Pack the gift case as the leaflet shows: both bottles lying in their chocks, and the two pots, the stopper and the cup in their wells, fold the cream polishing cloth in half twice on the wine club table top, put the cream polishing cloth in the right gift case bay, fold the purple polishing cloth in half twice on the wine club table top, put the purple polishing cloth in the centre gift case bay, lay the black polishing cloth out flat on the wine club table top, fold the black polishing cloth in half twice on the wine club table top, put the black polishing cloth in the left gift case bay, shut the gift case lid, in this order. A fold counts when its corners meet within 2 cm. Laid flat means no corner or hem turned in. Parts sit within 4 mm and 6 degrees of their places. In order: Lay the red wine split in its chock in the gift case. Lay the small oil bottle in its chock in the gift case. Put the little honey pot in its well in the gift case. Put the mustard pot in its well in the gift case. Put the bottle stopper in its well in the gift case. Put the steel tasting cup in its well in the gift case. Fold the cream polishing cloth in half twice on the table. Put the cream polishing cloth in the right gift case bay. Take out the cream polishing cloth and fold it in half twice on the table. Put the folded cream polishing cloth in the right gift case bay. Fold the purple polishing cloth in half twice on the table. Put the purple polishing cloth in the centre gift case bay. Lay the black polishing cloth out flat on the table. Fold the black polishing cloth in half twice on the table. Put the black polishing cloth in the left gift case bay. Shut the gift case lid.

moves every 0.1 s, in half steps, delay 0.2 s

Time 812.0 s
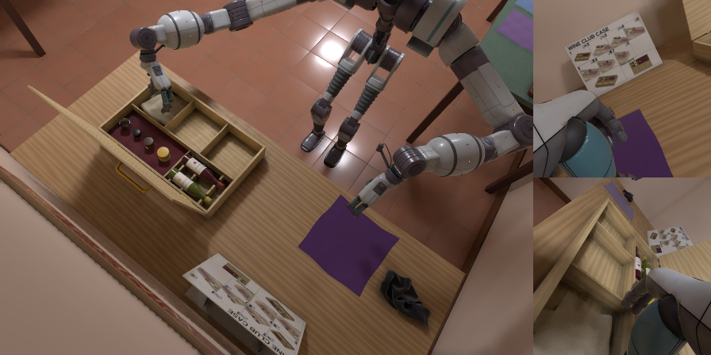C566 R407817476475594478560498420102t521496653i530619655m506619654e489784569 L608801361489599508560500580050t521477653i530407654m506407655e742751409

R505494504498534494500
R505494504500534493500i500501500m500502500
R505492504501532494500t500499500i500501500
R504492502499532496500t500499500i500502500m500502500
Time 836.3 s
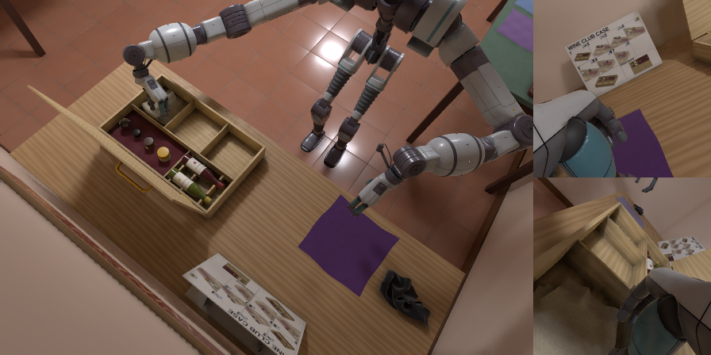C566 R404830468485596476573495432042t521527653i530590654m506589654e486773547 L608801361489599508560500580050t521477653i530407654m506407655e742751409

R500512500
R500510500
R500512500
R500512500
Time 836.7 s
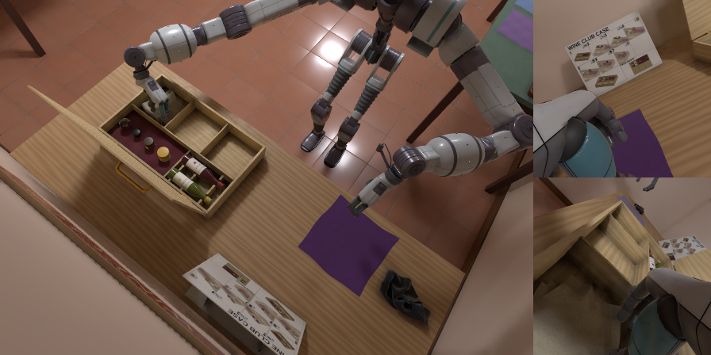C566 R404833468485596476573495432042t521527653i530590654m506589654e487773547 L608801361489599508560500580050t521477653i530407654m506407655e742751409

R499510498
R499508498
hold
R500504500
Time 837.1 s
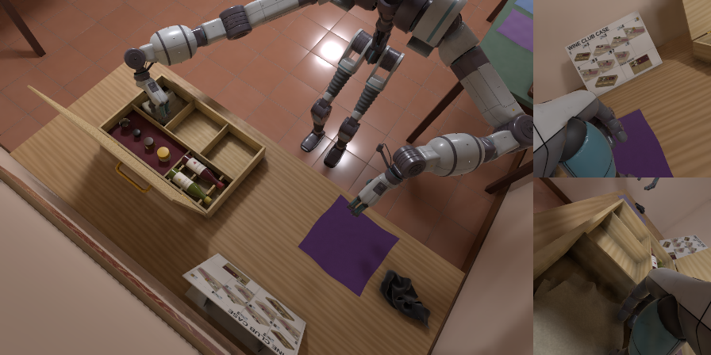C566 R404835468485596476573495432042t521527653i530590654m506589654e487773546 L608801361489599508560500580050t521477653i530407654m506407655e742751409

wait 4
R500502500
R500504500
R499506498
R499506498
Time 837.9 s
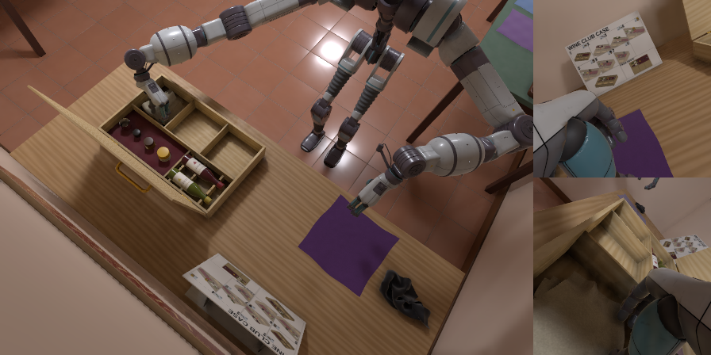C566 R404836468484596476573495432042t521527653i530590654m506589654e487773545 L608801361489599508560500580050t521477653i530407654m506407655e742751409

hold
R500506500
hold
R499506498
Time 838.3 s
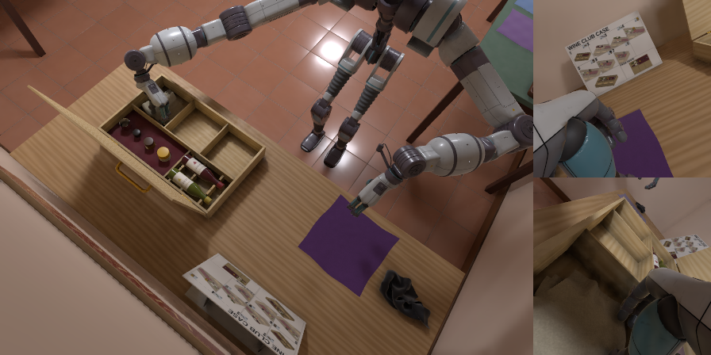C566 R404837468485596476573495432042t521527653i530590654m506589654e487773544 L608801361489599508560500580050t521477653i530407654m506407655e742751409

hold
Rt500499500
Rt500499501
hold
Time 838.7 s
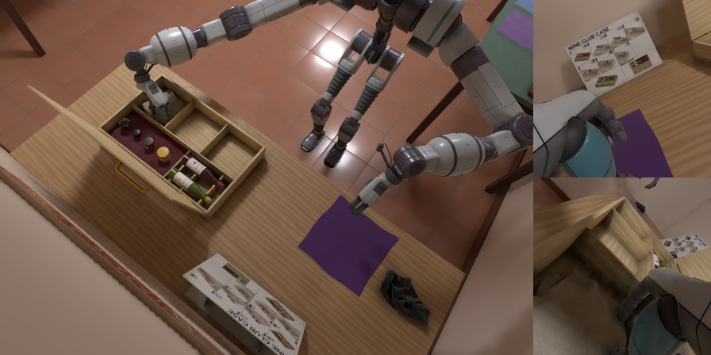C566 R404837468484596476573495432042t521527653i530590654m506589654e487772543 L608801361489599508560500580050t521477653i530407654m506407655e742751409

Rt501499501
hold
Rt501498500
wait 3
Ri500499501
R500506500500500500500t501498501
R500504500503500500500
Ri501500500
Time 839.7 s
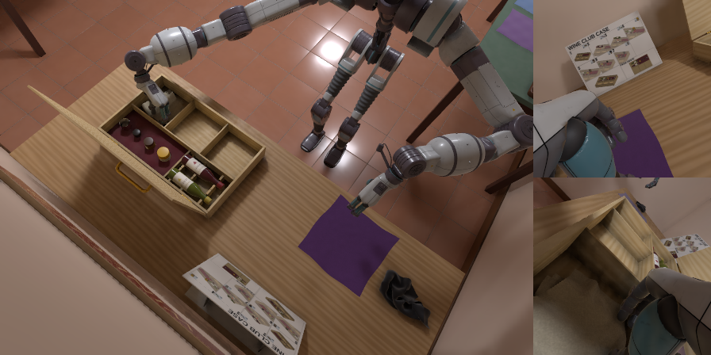C566 R403837468484596477573496432043t521527653i530590655m506589654e487772544 L608801361489599508560500580050t521477653i530407654m506407655e742751409

R497506500
hold
Rt500498500
Rt500504499i500495499m500498500
